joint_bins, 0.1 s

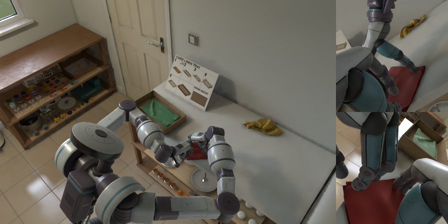R joints 108 44 -75 96 104 -68 -47, 737 -94 821, 0 0 -100, -3 100 0, 114, tips 22 -9 153, 29 125 154, 6 125 154. L joints 114 22 -92 127 24 -105 98, 636 -98 854, 31 1 -95, -95 -1 -31, 15, tips 22 -40 153, 30 -75 155, 6 -77 155. Torso joints 307. Base. Camera -128 -816 2293, 47 53 -71, 71 -70 -6

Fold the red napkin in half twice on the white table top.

128 128 128 128 128 128 128 243 128 128 128 128 128 128 128 128 128 127 128 127 128 123 127 130 13 128 123 127 128 132 127 128 130 127 128 128 128 128
